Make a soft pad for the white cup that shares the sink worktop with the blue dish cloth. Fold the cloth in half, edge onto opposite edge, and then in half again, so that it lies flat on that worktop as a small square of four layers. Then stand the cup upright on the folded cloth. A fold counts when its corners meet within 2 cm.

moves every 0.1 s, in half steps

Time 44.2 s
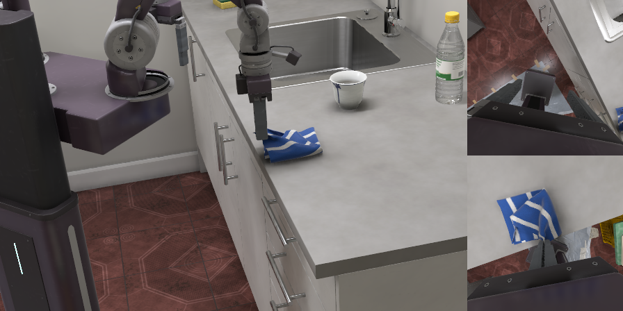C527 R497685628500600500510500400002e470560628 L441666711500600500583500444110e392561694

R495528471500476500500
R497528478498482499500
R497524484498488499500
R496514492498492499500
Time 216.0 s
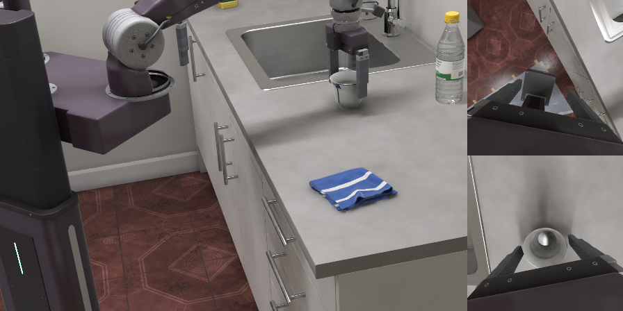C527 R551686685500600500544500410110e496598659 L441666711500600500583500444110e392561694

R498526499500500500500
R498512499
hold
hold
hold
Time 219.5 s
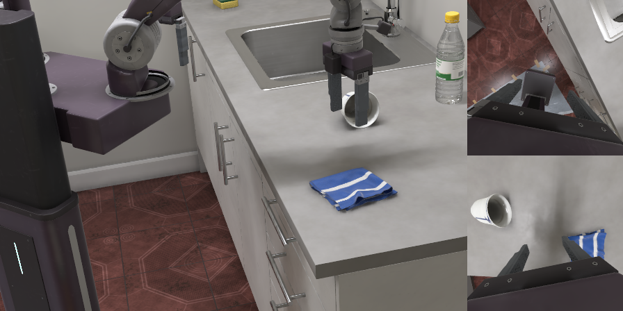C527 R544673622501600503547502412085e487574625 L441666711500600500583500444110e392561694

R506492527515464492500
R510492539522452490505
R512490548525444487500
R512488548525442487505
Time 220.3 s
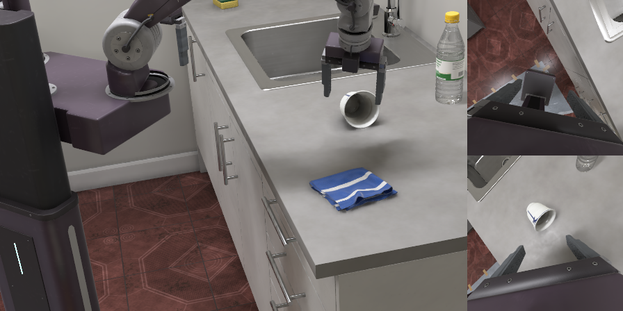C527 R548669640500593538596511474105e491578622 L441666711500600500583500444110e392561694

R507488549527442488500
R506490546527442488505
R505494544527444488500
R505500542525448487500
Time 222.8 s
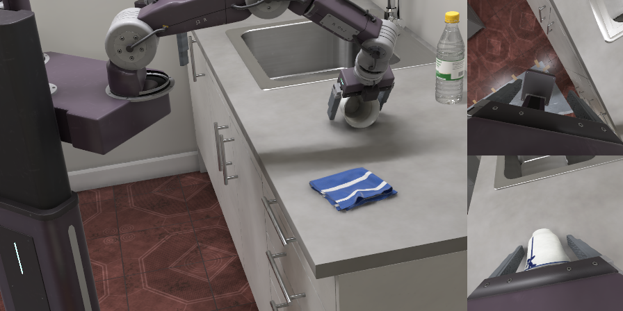C527 R552691667487582555597500523104e505605630 L441666711500600500583500444110e392561694

hold
hold
R499496497502502501488
R499496497502502501478
hold
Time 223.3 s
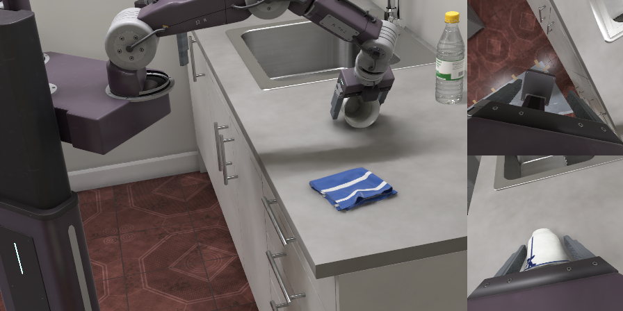C527 R552691667487582556597500522081e505605629 L441666711500600500583500444110e392561694

hold
hold
R496498501500500500490
hold
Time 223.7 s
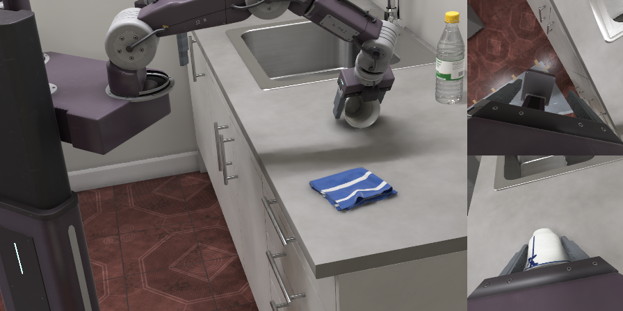C527 R552691667487582556597500522077e505605629 L441666711500600500583500444110e392561694

R496498499
hold
R498498499500500500490
R498498499500500500490
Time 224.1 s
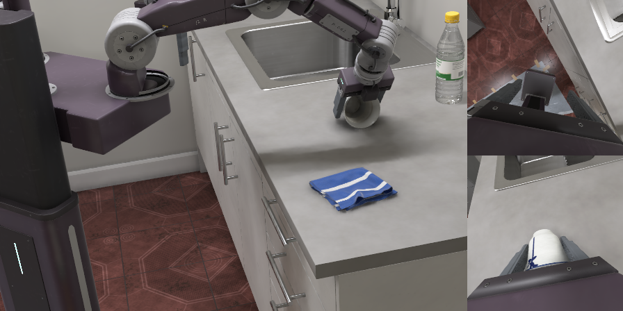C527 R552691667487582556597500522075e505605629 L441666711500600500583500444110e392561694

R498500499500500500490
R498500499500500500490
R496500499501500498490
hold
hold
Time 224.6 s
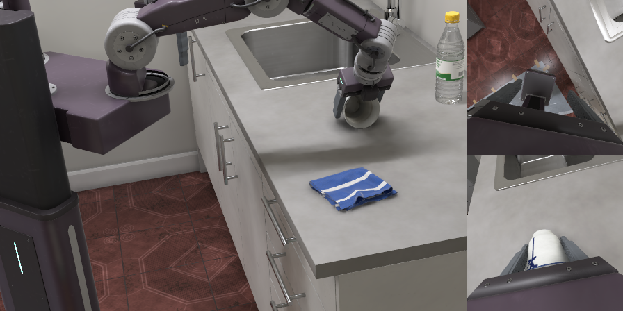C527 R552691667488582556597500522075e505604629 L441666711500600500583500444110e392561694

R498500499
hold
hold
R497492497500500500500
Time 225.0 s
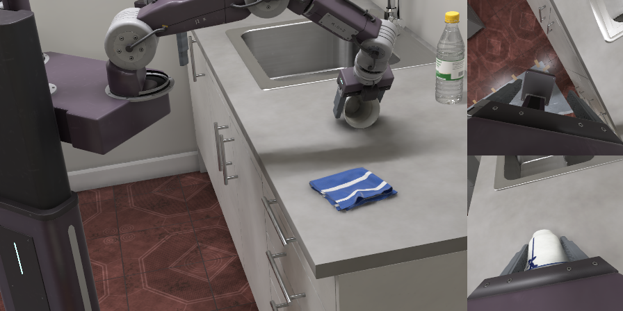C527 R552691667487582556597500522075e505604629 L441666711500600500583500444110e392561694

R497480495
R497462491496500501490
R494450481492502499490
R491452463482504498500
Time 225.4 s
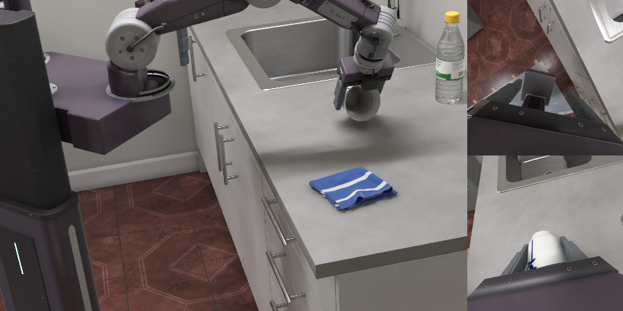C527 R552684664488584552598501521073e503599629 L441666711500600500583500444110e392561694

R488466446469506498500
R487482430460508500500
R486490420456508498500
R486494415454508498500
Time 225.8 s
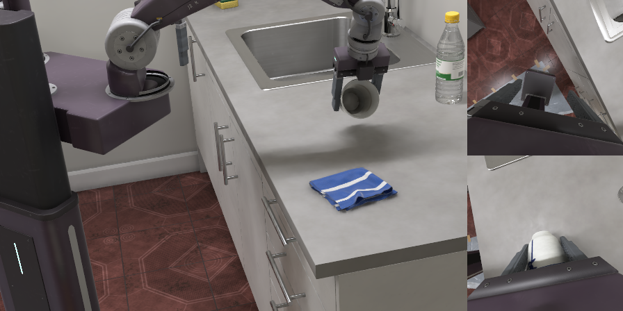C527 R550680649492596528599504515073e498588630 L441666711500600500583500444110e392561694

R486494415454510498500
R486492415454510498500
R486492413454508498500
R486492413454508498500
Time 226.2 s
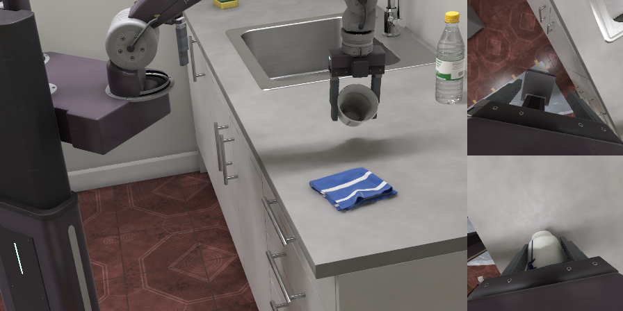C527 R547680632494600497600506506073e495582631 L441666711500600500583500444110e392561694

R484494415454510498500
R483492410457510496500
R482494406459508497500
R482494401460508500500
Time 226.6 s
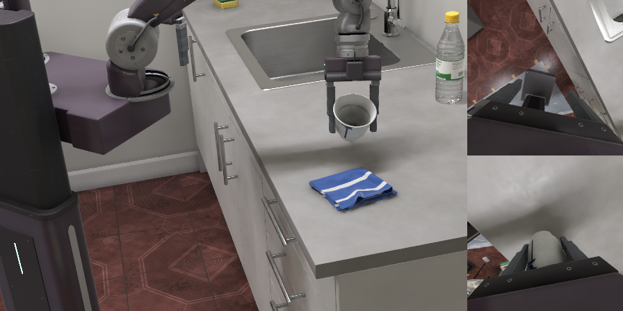C527 R544679613495595469600505498073e493580632 L441666711500600500583500444110e392561694

R481494399458508499500
R481494399459508497500
R480496401459508497500
R483500412461508498500
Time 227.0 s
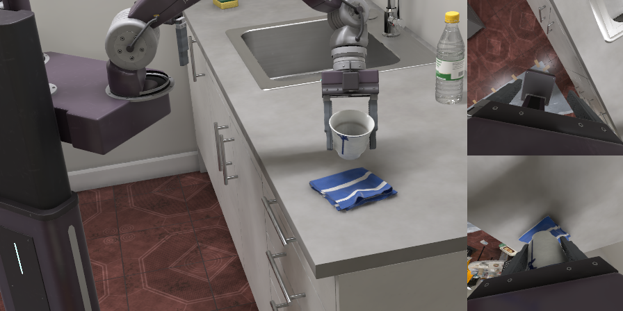C527 R541678594494585447600502492073e494582630 L441666711500600500583500444110e392561694

R485506424466506500500
R487516443479504499500
R491526463490502499500
R492526479
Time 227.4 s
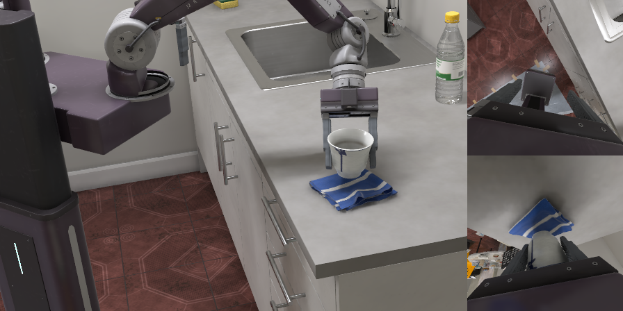C527 R539683581492575434599500488073e497587628 L441666711500600500583500444110e392561694

R494520487
R497510495
R498502499
hold
hold
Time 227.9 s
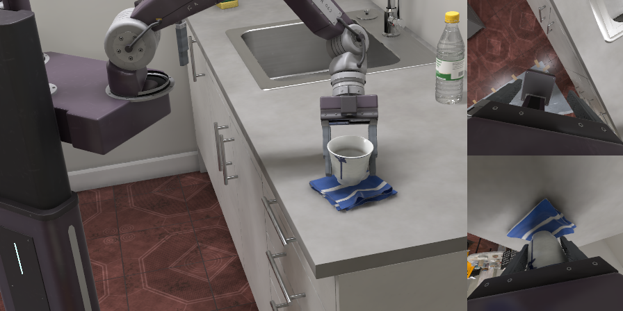C527 R539685580492575434599500488073e498589627 L441666711500600500583500444110e392561694

R496500501
R495504503
R494506504
R496508505
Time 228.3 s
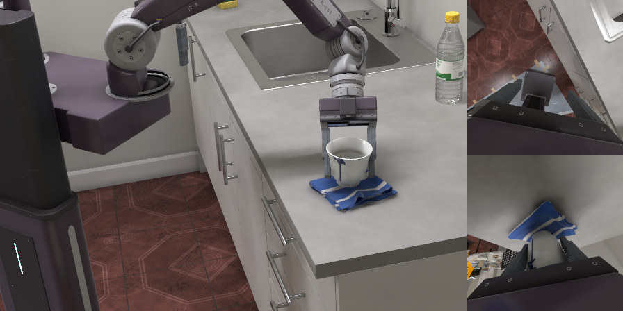C527 R538686581492575434599500488073e499589627 L441666711500600500583500444110e392561694

R497508503
R497508501
R497506501
R497506501
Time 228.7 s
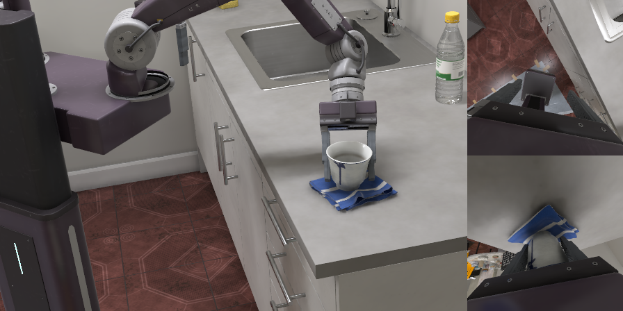C527 R538689581492575434599500488073e500591628 L441666711500600500583500444110e392561694

R497508501
R498508499
R498506499
R496506499
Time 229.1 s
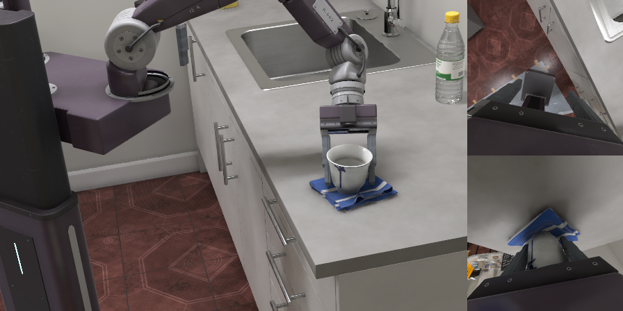C527 R538690581492575434599500488073e500592628 L441666711500600500583500444110e392561694

R496504501
R497496501
R498496499
hold
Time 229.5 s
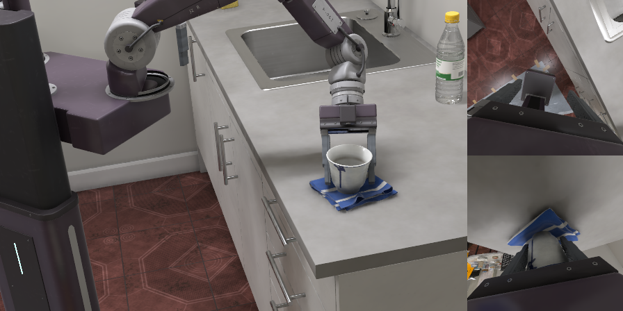C527 R538690581492575434599500488073e500592628 L441666711500600500583500444110e392561694

hold
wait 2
R498498499500500500510
R498498499500500500505
hold
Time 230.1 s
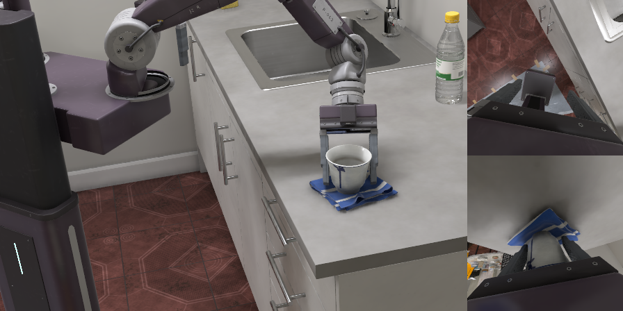C527 R538690581492575434599500488083e500592628 L441666711500600500583500444110e392561694

hold
R497498501501500498508
hold
R498498499
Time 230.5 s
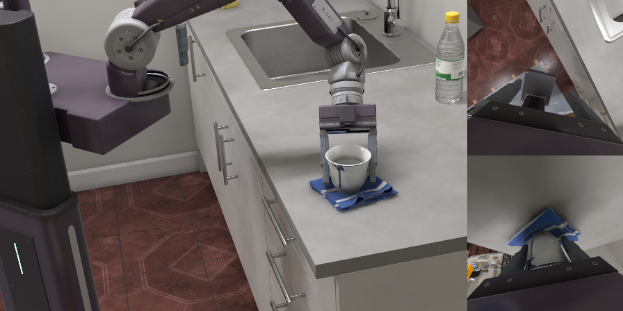C527 R538690581493575434599499488086e500592628 L441666711500600500583500444110e392561694

hold
R496498499500500500508
R497496501
R497492503500500500510
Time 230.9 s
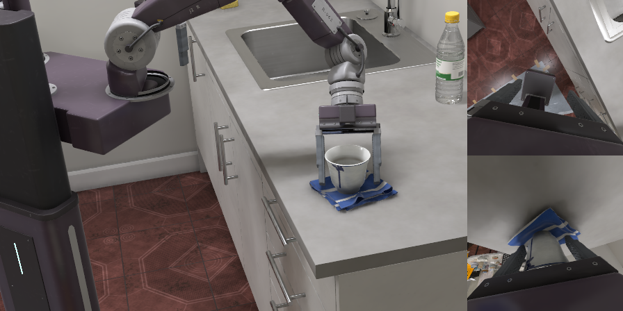C527 R538690581493575434599499488094e500592627 L441666711500600500583500444110e392561694

R498486508
R498482512
R499478515
R500476513500500500504
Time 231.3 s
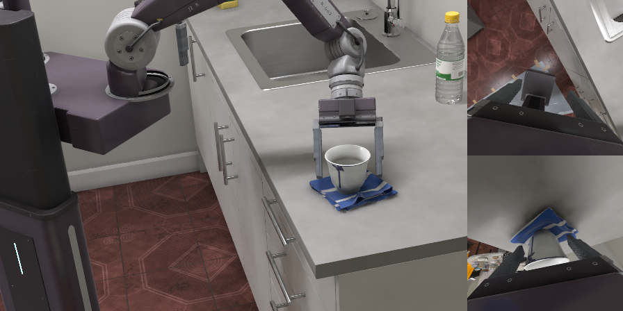C527 R539687584493575434599499488104e499590629 L441666711500600500583500444110e392561694

R499470516
R499462523
R499454527
R499450527
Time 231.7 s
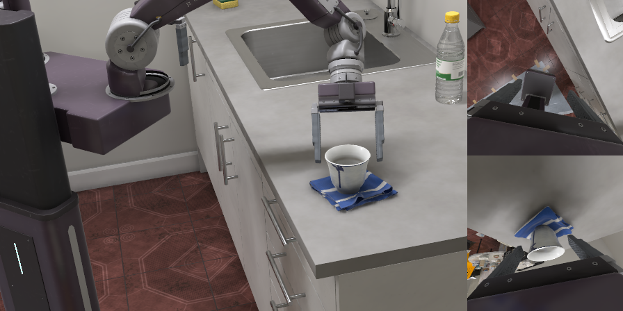C527 R539680588493575434599499489108e496585631 L441666711500600500583500444110e392561694

R501442528
R501432528
R500426525
R500428525
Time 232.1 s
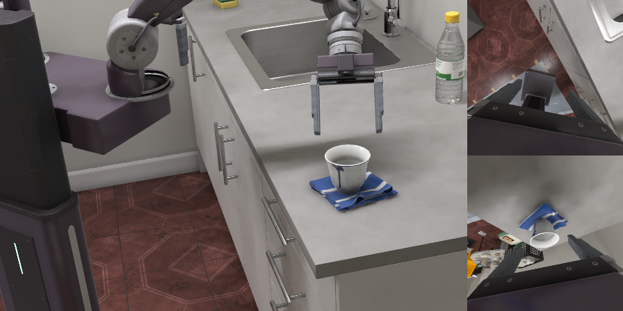C527 R540666594493575434599499489108e492579634 L441666711500600500583500444110e392561694

R498442518
R498462512
R498480506
R497492501
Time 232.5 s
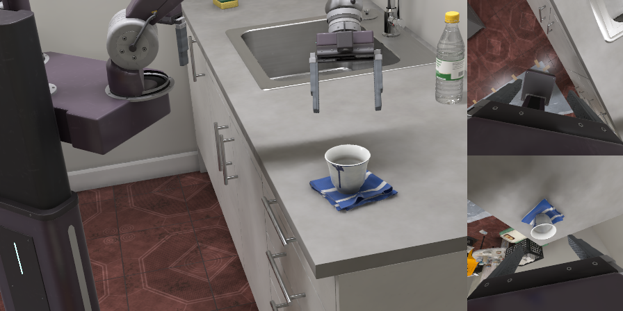C527 R540658597493575434599499489108e489576635 L441666711500600500583500444110e392561694

hold
hold
hold
hold
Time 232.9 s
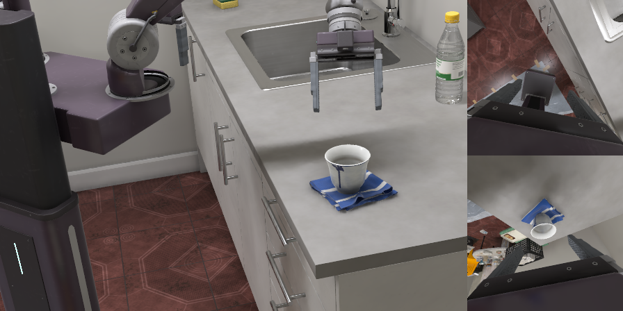C527 R540658597493575434599499488108e489576635 L441666711500600500583500444110e392561694

hold
hold
hold
hold
